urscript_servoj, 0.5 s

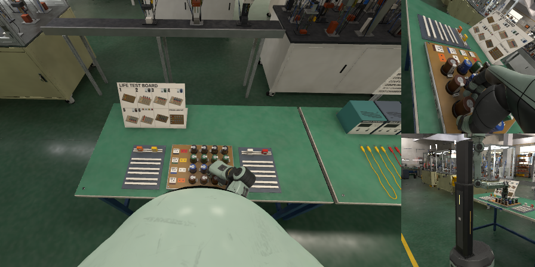R joints 32 -6 99 35 -82 -74, 446 -81 65, 0 0 -100, 76 65 0, 43, tips 20 25 148, 31 87 150, 8 87 149, -13 49 79. Torso joints 809. Base. Head 0 55. Camera 102 0 978, 57 0 -82, 0 -100 0
servoj([0.5510, -0.1110, 1.7332, 0.6142, -1.4251, -1.2851])
rq_move(159)
set_thumb([0.020, 0.025, 0.148])
set_index([0.031, 0.087, 0.150])
set_middle([0.008, 0.087, 0.149])
set_ring([-0.013, 0.049, 0.079])
set_torso([0.809])
set_base([0.000, 0.000, 0.0000])
set_head([-0.0002, 0.9599])

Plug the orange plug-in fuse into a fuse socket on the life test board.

servoj([0.5484, -0.1133, 1.7827, 0.6103, -1.4620, -1.2559])
rq_move(160)
set_thumb([0.019, 0.025, 0.149])
set_ring([-0.013, 0.049, 0.080])
set_base([0.000, 0.000, 0.0006])
